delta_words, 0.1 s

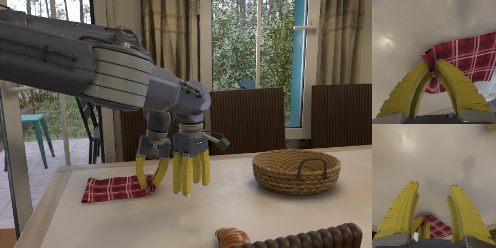R 8 390 931, 0 100 -1, -58 -1 -82, 69. L -128 439 1068, -20 98 -2, -97 -20 -16, 6. Camera 1225, 0 22 97, 100 2 0

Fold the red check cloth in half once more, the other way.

R right 0 close 1 L right 3 up 1 away 1 tipaway 1 tipright 7 open 20
